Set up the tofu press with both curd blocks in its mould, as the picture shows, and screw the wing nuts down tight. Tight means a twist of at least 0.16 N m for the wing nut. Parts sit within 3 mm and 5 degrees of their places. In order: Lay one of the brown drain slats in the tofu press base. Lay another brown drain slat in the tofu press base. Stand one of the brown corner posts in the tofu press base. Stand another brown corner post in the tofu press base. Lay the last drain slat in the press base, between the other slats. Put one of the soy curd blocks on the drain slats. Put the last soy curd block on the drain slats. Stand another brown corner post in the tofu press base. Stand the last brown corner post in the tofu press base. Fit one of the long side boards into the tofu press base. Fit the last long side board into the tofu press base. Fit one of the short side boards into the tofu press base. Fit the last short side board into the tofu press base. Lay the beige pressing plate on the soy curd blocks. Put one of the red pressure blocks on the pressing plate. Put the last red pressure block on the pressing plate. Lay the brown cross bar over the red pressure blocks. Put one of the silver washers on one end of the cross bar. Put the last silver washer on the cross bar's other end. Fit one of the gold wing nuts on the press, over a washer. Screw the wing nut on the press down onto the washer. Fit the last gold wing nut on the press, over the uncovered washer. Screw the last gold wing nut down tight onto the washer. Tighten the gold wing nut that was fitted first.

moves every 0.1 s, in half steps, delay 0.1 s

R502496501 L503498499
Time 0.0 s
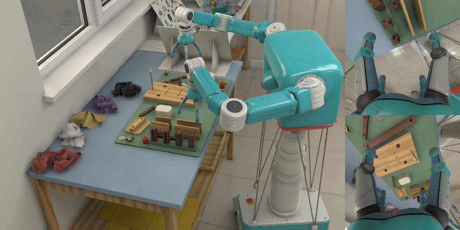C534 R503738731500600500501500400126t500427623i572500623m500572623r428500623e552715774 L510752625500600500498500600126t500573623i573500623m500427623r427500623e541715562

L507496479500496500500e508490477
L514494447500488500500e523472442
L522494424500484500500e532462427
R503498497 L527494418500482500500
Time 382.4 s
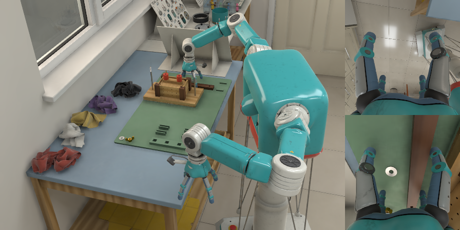C534 R507797769500600500410500457126t500427623i573500623m500573623r428500623e571712757 L505750507500600500446500584126t500573623i573500623m500427623r427500623e565701467

R495498481t500512500i487500500m500487500r512500500
R493500477t500511500i488500500m500488500r512500500
R492500479t500508500i489500500m500489500r511500500
R493500482500498500500t500506500i488500500m500488500r511500500
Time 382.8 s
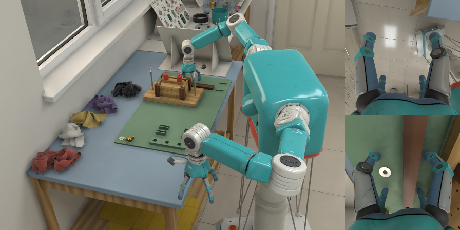C534 R505798765500600500410500457105t500440624i559500623m500559623r441500623e570713757 L505750507500600500446500584126t500573623i573500623m500427623r427500623e565701467

R496500485t500505500i488500500m500488500r511500500
R498498488t500505499i488500500m500488500r511500500
R500498491t500507499i488500500m500488500r511500500
Rt500508500i488500500m500488500r512500500
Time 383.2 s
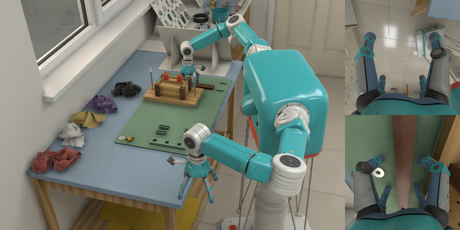C534 R505798762500600500410500457084t500448623i544500623m500545623r454500623e570714757 L505750507500600500446500584126t500573623i573500623m500427623r427500623e565701467

Rt500509500i495500500m500495500r510500500
Rt500509500i495500500m500495500r505500500
Rt500509500m500497500r503500500
Rt500501500i495500499m500496499r504500499
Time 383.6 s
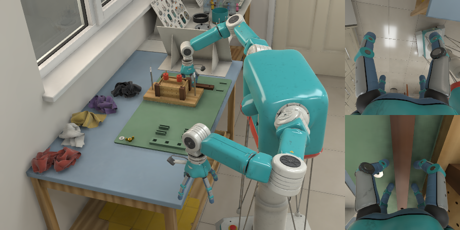C534 R505798762500600500410500457065t500459623i537500623m500538623r463500623e570714757 L505750507500600500446500584126t500573623i573500623m500427623r427500623e565701467

Rt500505499i488500497m500488497r512500497
Rt500505500i495500500m500495500r505500500
Rt500505500i496500501m500497501r504500501
Rt500504500i498500501m500498501r498500501
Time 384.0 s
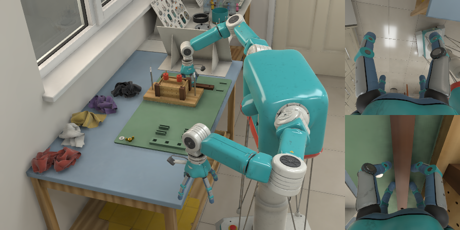C534 R505798762500600500410500457053t500464623i530500623m500531623r469500623e570714757 L505750507500600500446500584126t500573623i573500623m500427623r427500623e565701467

Rt500505500i496500500m500496500
Rt500505500i495500500m500495500r498500500
Rt500505500i501500500m500496500
Rt500505500m500496500
Rt500503499i494500498m500495498r506500498
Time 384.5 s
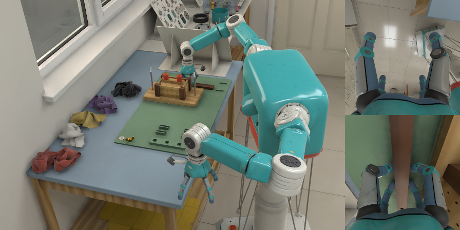C534 R505798762500600500410500457044t500470623i529500623m500527623r468500623e570714757 L505750507500600500446500584126t500573623i573500623m500427623r427500623e565701467

Rt500511496i482500493m500484493r518500494
Rt500518492i472500487m500474487r527500488
Rt500520492i473500487m500473486r528500488
Rt500519492
hold
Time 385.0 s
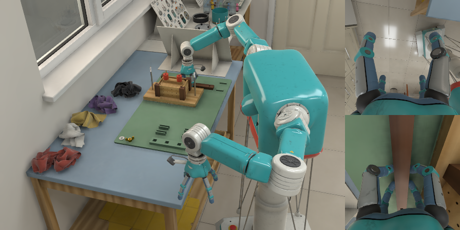C534 R505798762500600500410500457039t500472622i525500622m500525622r471500622e570714757 L505750507500600500446500584126t500573623i573500623m500427623r427500623e565701467

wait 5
R502484501
R503472499
R502458501
R501446503
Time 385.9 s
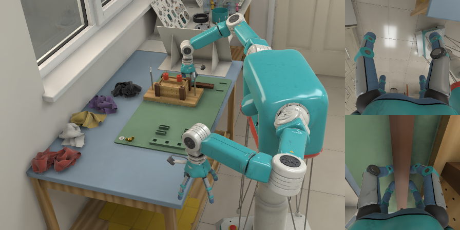C534 R505795762500600500410500457039t500472622i525500622m500525622r471500622e571711757 L505750507500600500446500584126t500573623i573500623m500427623r427500623e565701467

R500438500
R500436496
R498432495
R495430496
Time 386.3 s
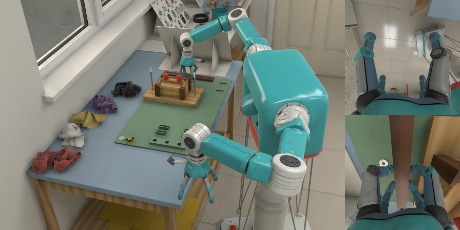C534 R505782761500600501410500457039t500472622i525500622m500525622r472500622e573703756 L505750507500600500446500584126t500573623i573500623m500427623r427500623e565701467

R492432492
R488434488
R485434485
R484434482
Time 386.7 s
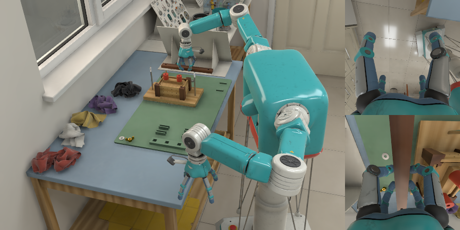C534 R502768759500600500410500457039t500472622i525500622m500524622r472500622e573699755 L505750507500600500446500584126t500573623i573500623m500427623r427500623e565701467

R483436479499502502500
R482440477
R482444472
R478450466
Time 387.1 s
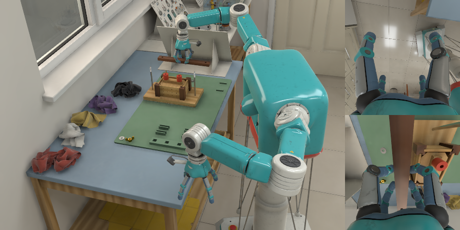C534 R498755755499600500410499457039t500472622i525500622m500524622r472500622e570700755 L505750507500600500446500584126t500573623i573500623m500427623r427500623e565701467

R472462459
R467474455
R465486450
R463494449
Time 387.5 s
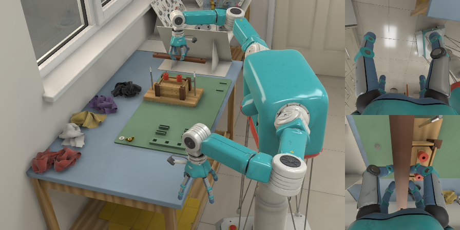C534 R492748745499600500410499457039t500472622i525500622m500524622r472500622e562706754 L505750507500600500446500584126t500573623i573500623m500427623r427500623e565701466

R464498452
R470498459
R480504472
R490510487
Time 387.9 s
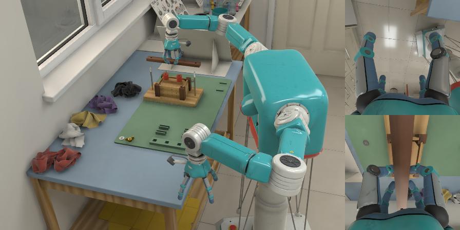C534 R484749736500600500410500457039t500472622i525500622m500524622r472500622e553711752 L505750507500600500446500584126t500573623i573500623m500427623r427500623e565701466

R498512495
R501512498
R503508499
R504506500
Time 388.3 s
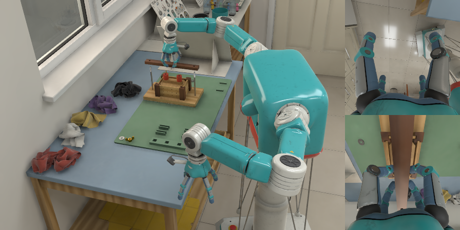C534 R483752734500600500410500457039t500472622i525500622m500524622r472500622e553713752 L505750507500600500446500584126t500573623i573500623m500427623r427500623e565701467

R504504500
R503502499
R501500498
R501502498
